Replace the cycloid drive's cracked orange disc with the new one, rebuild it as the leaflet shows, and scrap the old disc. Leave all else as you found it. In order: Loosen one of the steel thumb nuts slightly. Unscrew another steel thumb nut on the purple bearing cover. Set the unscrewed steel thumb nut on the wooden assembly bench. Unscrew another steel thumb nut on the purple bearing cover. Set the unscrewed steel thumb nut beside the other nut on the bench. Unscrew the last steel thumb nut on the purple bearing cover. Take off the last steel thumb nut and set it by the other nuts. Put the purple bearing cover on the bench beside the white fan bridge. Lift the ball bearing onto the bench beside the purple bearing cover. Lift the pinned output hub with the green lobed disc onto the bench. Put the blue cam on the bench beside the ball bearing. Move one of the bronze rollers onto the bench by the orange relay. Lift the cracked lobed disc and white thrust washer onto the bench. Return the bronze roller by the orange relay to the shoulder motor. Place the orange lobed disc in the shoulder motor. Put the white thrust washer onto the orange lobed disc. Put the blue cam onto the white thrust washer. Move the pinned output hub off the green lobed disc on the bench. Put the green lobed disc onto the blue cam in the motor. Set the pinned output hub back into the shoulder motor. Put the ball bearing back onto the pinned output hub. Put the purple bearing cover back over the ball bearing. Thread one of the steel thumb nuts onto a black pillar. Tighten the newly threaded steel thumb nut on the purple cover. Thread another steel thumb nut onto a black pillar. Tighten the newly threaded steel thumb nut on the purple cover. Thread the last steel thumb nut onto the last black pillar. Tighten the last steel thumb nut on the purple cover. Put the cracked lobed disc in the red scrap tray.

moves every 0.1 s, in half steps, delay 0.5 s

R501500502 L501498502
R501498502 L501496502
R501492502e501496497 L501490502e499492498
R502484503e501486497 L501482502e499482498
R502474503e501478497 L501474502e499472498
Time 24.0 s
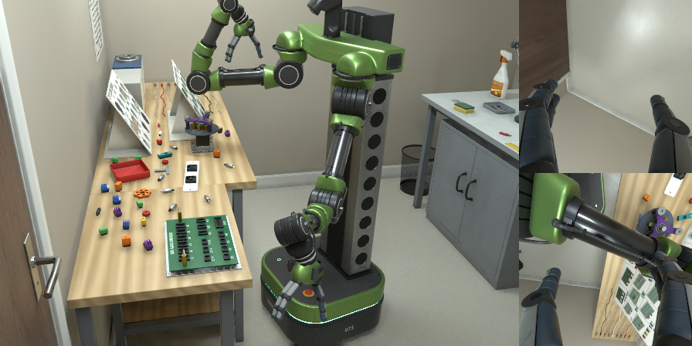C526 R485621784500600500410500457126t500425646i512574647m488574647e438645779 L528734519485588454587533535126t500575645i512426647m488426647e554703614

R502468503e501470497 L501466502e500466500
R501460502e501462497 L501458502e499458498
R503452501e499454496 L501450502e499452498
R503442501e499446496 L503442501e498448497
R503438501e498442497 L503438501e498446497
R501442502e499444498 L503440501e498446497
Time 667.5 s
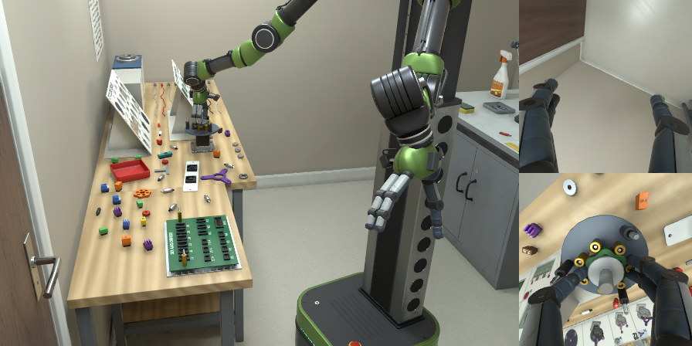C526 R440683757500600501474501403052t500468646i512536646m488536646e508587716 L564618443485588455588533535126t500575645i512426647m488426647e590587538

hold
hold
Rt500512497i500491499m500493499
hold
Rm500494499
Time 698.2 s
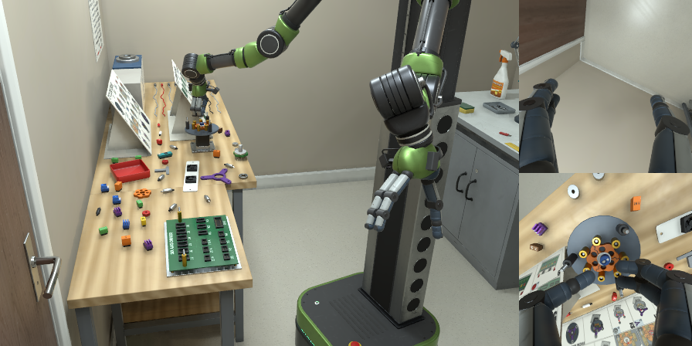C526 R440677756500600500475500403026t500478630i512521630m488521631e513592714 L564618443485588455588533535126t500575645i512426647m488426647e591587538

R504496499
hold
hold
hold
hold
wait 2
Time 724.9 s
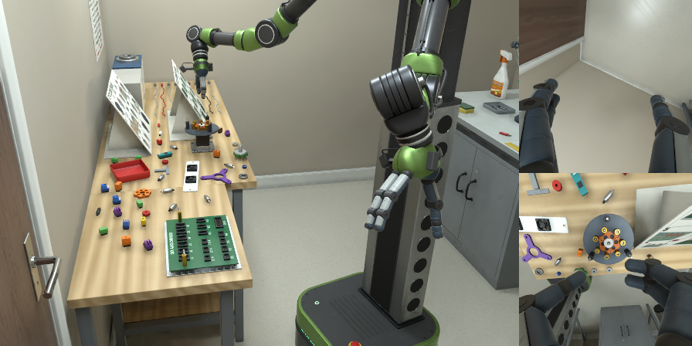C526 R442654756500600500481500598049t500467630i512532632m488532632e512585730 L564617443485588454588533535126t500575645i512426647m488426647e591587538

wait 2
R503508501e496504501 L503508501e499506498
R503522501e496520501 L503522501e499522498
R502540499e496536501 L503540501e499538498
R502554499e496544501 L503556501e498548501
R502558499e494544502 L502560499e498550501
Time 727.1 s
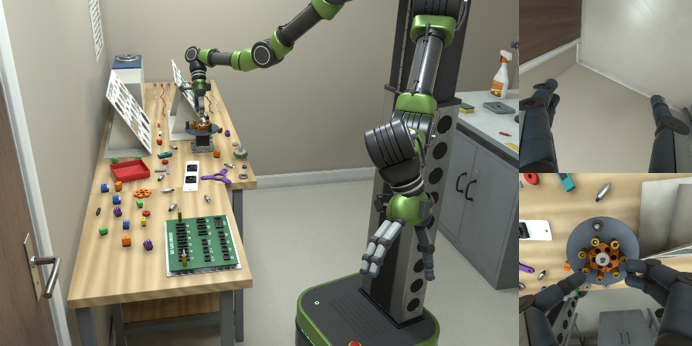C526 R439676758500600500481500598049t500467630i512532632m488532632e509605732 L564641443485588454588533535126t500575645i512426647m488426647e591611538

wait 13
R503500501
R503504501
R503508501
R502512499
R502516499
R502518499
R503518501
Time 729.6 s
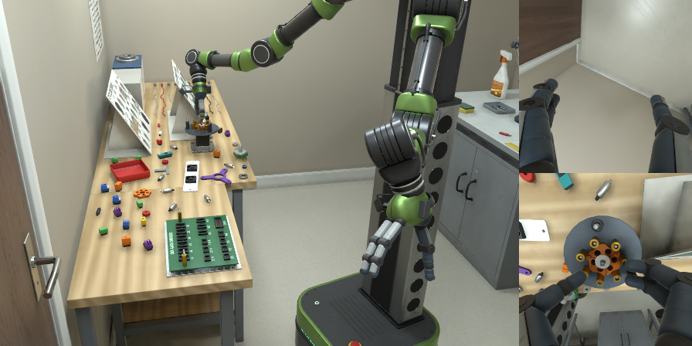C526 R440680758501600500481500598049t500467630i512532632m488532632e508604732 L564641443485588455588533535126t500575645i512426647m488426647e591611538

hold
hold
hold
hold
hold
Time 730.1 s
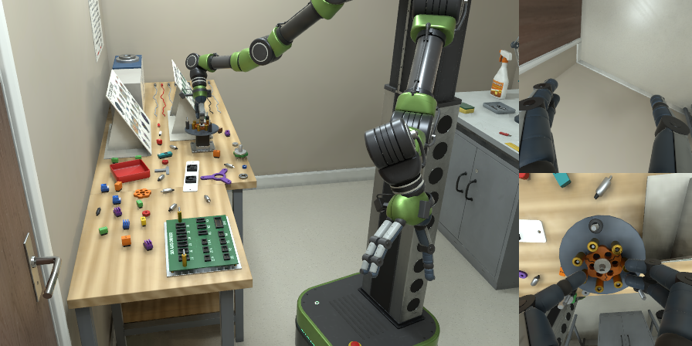C526 R440683758500600500481500598049t500467630i512532632m488532632e507603733 L564641443485588454588533535126t500575645i512426647m488426647e591611538

hold
R503496498
hold
R503498498
hold
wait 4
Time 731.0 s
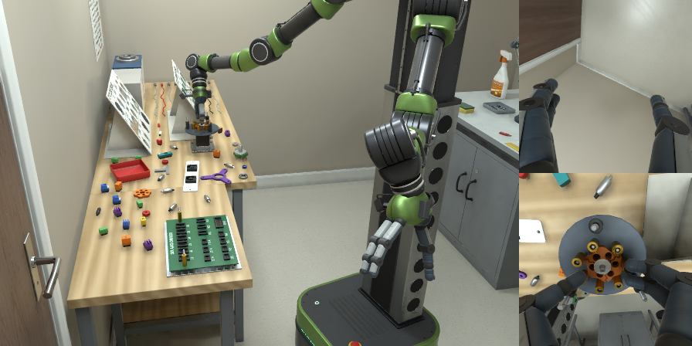C526 R440684758500600500481500598049t500467630i512532632m488532632e507603733 L564641443485588454588533535126t500575645i512426647m488426647e591611538

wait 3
R503500501
R502504499
R502506499
R502508499
R502508499
R503510498
R502512499m500502501
R502516499497500499500
R502518496m500502502
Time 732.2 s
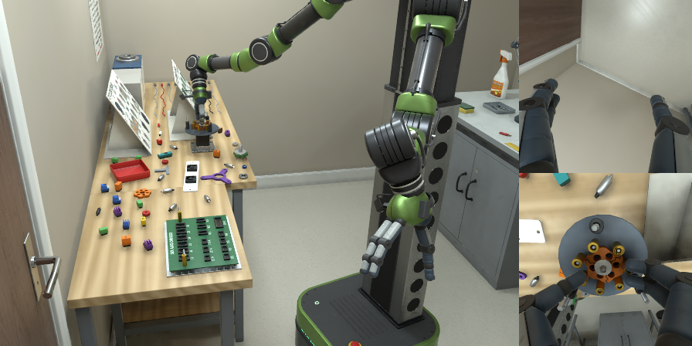C526 R440685758501600500481500598049t500467630i512532632m488532632e507603733 L564641443485588454588533535126t500575645i512426647m488426647e591611538

R502520496497500499500m500503503
R502522496i500502501m500504504
R504522495i500502502
R504524495m500505505
Ri500503503m500505506
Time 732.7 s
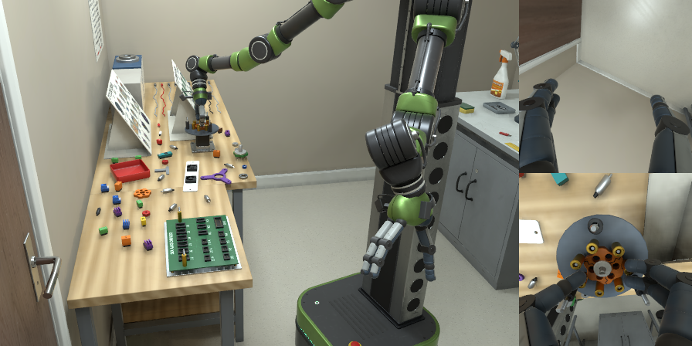C526 R440685758500600501481499598048t500467630i512532631m488531629e506601733 L564641443485588455588533535126t500575645i512426647m488426647e591611538

Rm500506507
Ri500504503
Ri500504504m500507508
hold
Ri500505504m500508508
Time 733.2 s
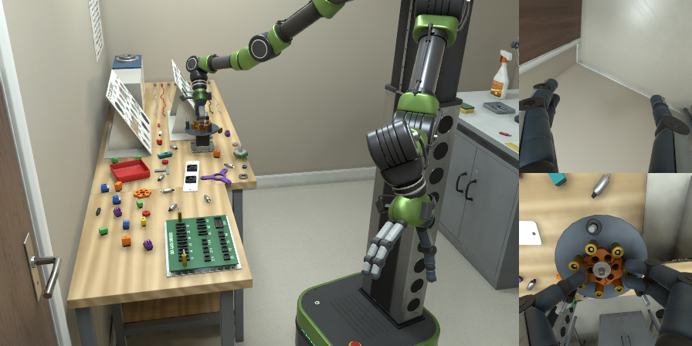C526 R440686758500600503482497598047t500467630i512531630m488531628e505600733 L565642443485588455588533535126t500575645i512426647m488426647e590610538

Rm500509509
hold
Ri500506504m500510509
hold
Rm500511508
R504526495i500506503m500511508
R504524495m500512508
R504522495i500507502
R505520497m500512508
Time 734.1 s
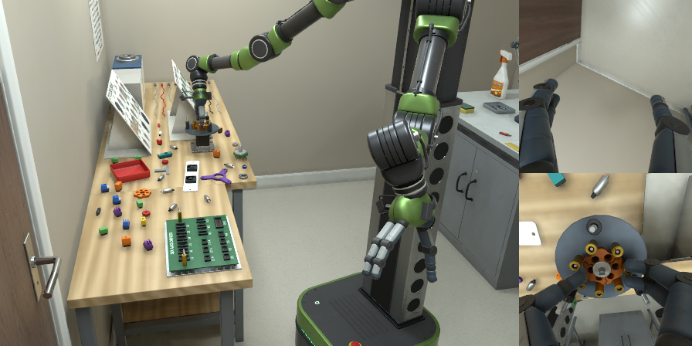C526 R440685758500600504482496598048t500467630i512532632m488531630e505601733 L565642442485588455587534535126t500575645i512426647m488426647e590611538

R505516497
R505514497
R506512498m500510506
R506512498i500504501m500509505
hold
Ri500503500m500508504
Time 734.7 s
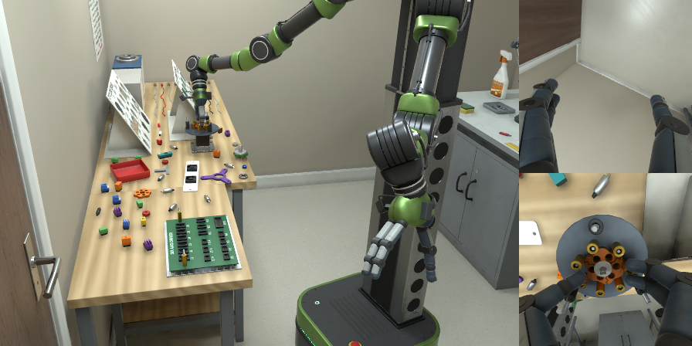C526 R440685758500600503482497598049t500467630i512533632m488533632e506602733 L565642443485588455587533535126t500575645i512426647m488426647e590611538

Ri500502499m500507503
Ri500501499
Rm500506503
Ri500500499m500505503
Ri500499499m500505503
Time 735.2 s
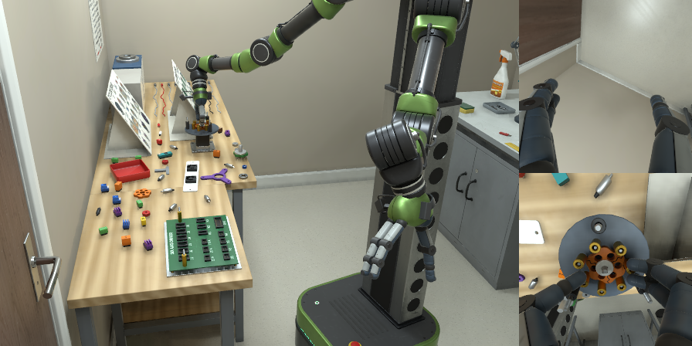C526 R440685757500600503481498598052t500467630i512535633m488535634e507604732 L564641443485588455588533535126t500575645i512426647m488426647e590611538

Rm500504503
Rm500504503
Ri500499500m500504503
Ri500498500 L499498503
Rm500503503
hold
R506514498i500498499m500503502
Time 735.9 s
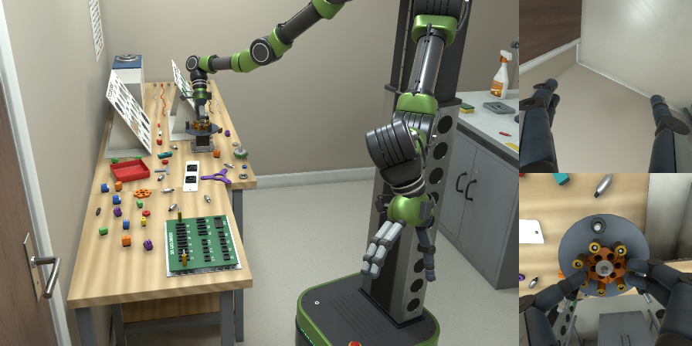C526 R440685757500600502481498598051t500467630i512535632m488535632e507603732 L564641443485588455588533535126t500575645i512426647m488426647e591611538

R506516498i500497499
Rm500503502
R506516498m500503503
R508518497
R508518497i500498501
Ri500498501
Rm500503504
hold
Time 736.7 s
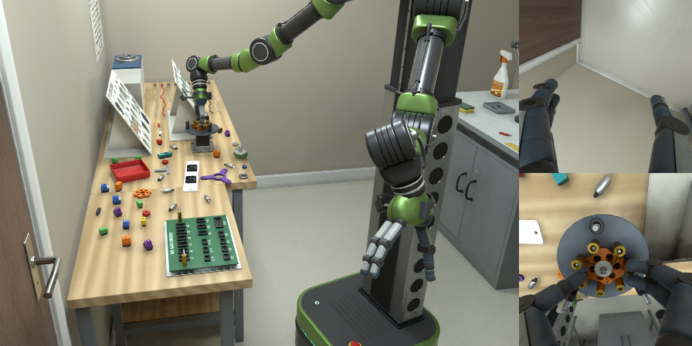C526 R440685758500600502481498598050t500467630i512533631m488533631e507603733 L564641443485588455588533535126t500575645i512426647m488426647e590611538

Ri500498502
hold
hold
Rm500504504
hold
hold
Rm500504504
Ri500499502
hold
hold
Ri500499502
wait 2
Rm500505504
R507516495
R507512495
R508506497i500499502
R506500498i500499502
R506494501m500504503
R506488501
R504484502i500498500m500503501
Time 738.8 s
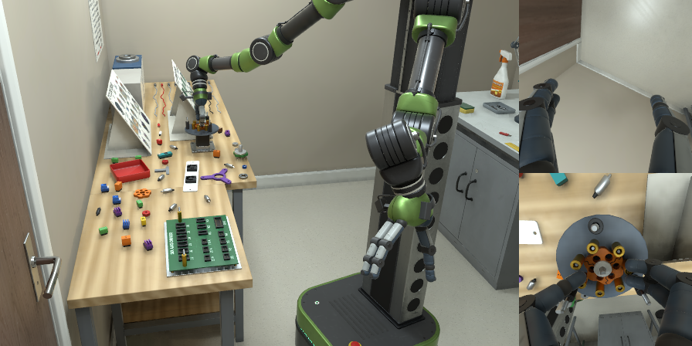C526 R440685758500600503481497598049t500467630i512533631m488533632e507603732 L564641443485588455588533535126t500575645i512426647m488426647e590611538

R504482502i500498499
R503484501i500499498m500499498
Ri500501498m500497497
Rm500497497
hold
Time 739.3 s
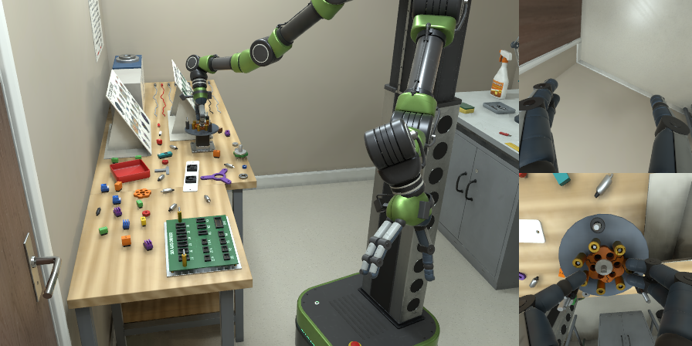C526 R440684758501600501481499598050t500467630i512533634m488535634e508604732 L564641443485588455588533535126t500575645i512426647m488426647e591611538

hold
hold
hold
R503498501
hold
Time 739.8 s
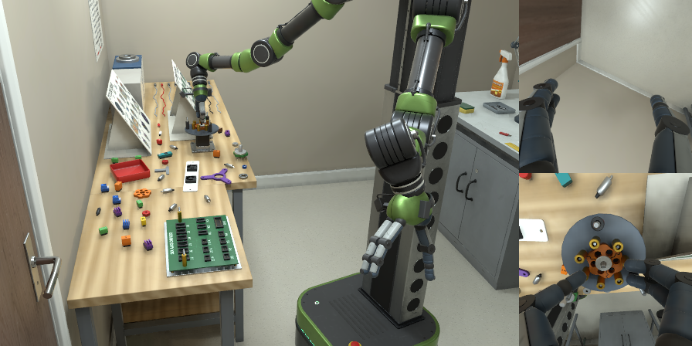C526 R440682758501600500481500598049t500467630i512532632m488534632e508604732 L564641443485588455588533535126t500575645i512426647m488426647e591611538

hold
R501496502t500504499i500496499m500495499
R501492504501500502500t500512499i500488499m500487499
R500486507503500501500t500511499
R501484512506500501500t500511500i500488500m500488500
R500486517506500501500t500503499i500498499m500498499
R499490523506500501500t500503500i500497500m500497500
R497494524506500501500t500502499i500499499
R497494524506500501500t500503499i500497499m500497499
R498496518506500501500t500501500i500499500m500499500
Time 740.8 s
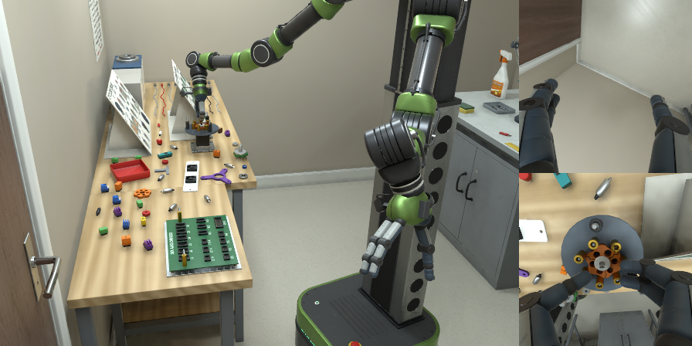C526 R440681759500600501481499598031t500476630i512524631m488524631e508604732 L564641443485588455588533535126t500575645i512426647m488426647e591611538

R499498513t500502499i500498499m500498499
Rt500500501i500500501m500500501
Rt500502500i500499500m500498500
Rt500499501i500501501m500501501
Ri500499500m500500501
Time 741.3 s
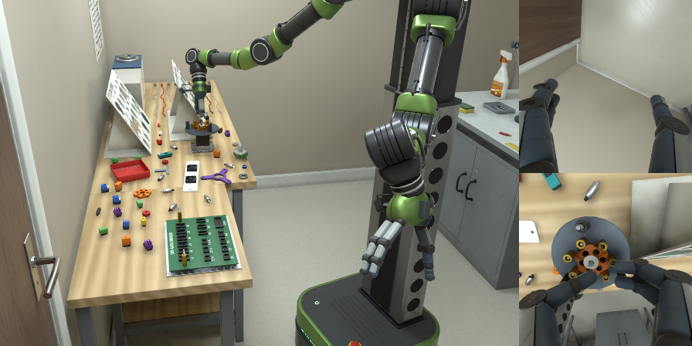C526 R439679763500600505481495598020t500481629i512519630m488518630e508603734 L564641443485588455588533535126t500575645i512426647m488426647e591611538

Rm500501500
Rt500502501i500498501m500498501
Rt500502501
hold
Rt500502501i500498501m500498501
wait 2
Rt500502501i500498501m500498501
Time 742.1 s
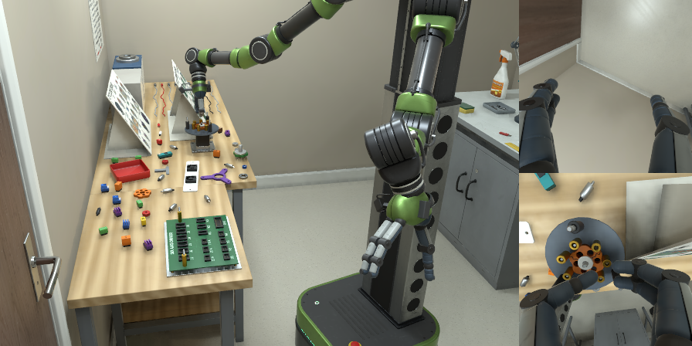C526 R438679765499600507481493598017t500483630i512517631m488517631e507602734 L564641443485588454588533535126t500575645i512426647m488426647e591611538

hold
hold
Rt500502501i500498501m500498501
hold
hold
Rt500502501i500498501m500498501
hold
hold
Rt500502501i500498501m500498501
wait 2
Rt500502501i500498501m500498501
hold
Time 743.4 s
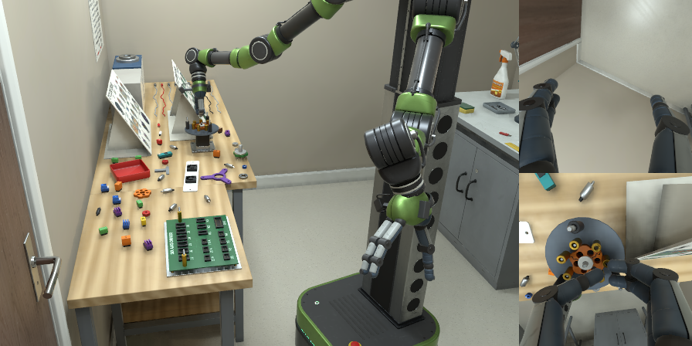C526 R438679765499600507481493598004t500490634i512511635m488510635e507602734 L564641443485588455588533535126t500575645i512426647m488426647e591611538

hold
Rt500502501i500498501
Rm500500501
Rt500502501
Ri500500501
Rt500501501i500501501m500500501
Ri500501501
Rt500500501i500501501m500501501
Rt500499501i500501501m500501501
Rt500499501i500501501
Rt500499501i500501501m500501501
Rt500499501i500501501m500501501
Rt500499501i500501501
Rt500499501i500501501m500501501
Rt500499501i500501501
Rt500499501i500501501m500501501
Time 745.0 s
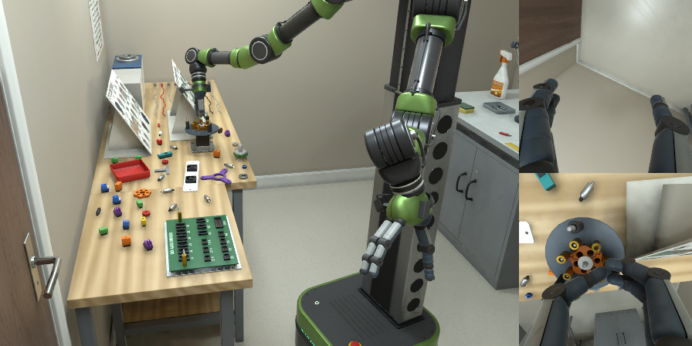C526 R438679765499600507481493598000t500493638i512509639m488510640e507602734 L564641443485588454588533535126t500575645i512426647m488426647e591611538

Rt500499501i500501501
Rt500499501i500501501m500501501
Rt500499501i500501501
Rt500499501i500501501m500501501
Rt500499501i500501501
Rt500499501i500501501m500501501
Rt500499501i500501501m500501501
Rt500499501i500501501
Rt500499501i500501501m500501501
Rt500498501i500501501m500501501
Rt500498501i500501501
Ri500501501m500501501
Rt500499501i500501501m500501501
Rt500499501i500501501m500501501
Rt500499501i500501501m500501501
Rt500499501i500501501m500501501
Rt500499501i500502501m500501501
Rt500499501m500501501
Rt500499501m500501501
Rt500499501i500501501m500501501
Rm500501501
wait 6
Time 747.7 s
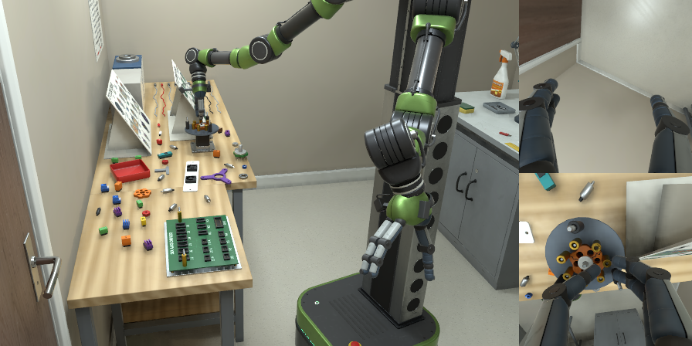C526 R438679765499600507481493598016t500484646i512518647m488518647e507602734 L564641443485588454588533535126t500575645i512426647m488426647e591611538

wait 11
R503500501
R503502501
R503506501
R503510501
R503512501
R503512501
R503512501
R503512501
R503510501
hold
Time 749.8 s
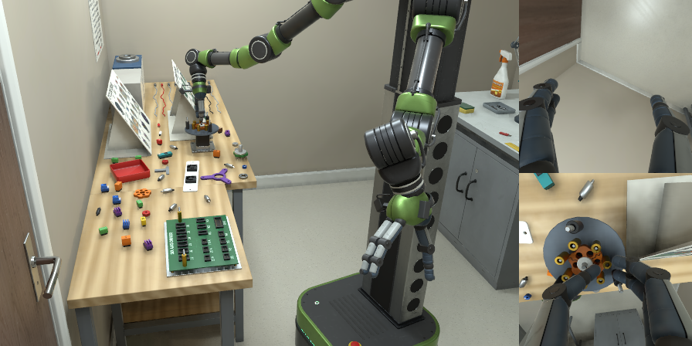C526 R438680765500600507481493598016t500484646i512518647m488518647e507601734 L564641443485588455588533535126t500575645i512426647m488426647e591611538

hold
hold
hold
hold
hold
